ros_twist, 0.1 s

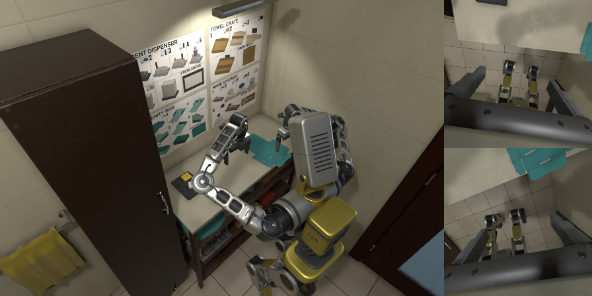R 352 -197 1091, 0 0 -100, 0 -100 0, 110. L 390 100 1154, 0 0 -100, 0 -100 0, 110. Base. Camera -257 662 2032, 58 -43 -69, -60 -80 0

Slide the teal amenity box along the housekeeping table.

right_twist: {linear: {x: 0.015, y: -0.006, z: -0.015}, angular: {x: 0.00, y: 0.00, z: 0.00}}
right_gripper: {position: 0.110}
left_twist: {linear: {x: -0.001, y: 0.006, z: -0.015}, angular: {x: 0.00, y: 0.00, z: 0.00}}
left_gripper: {position: 0.110}
cmd_vel: {linear: {x: 0.000, y: 0.000}, angular: {z: 0.00}}
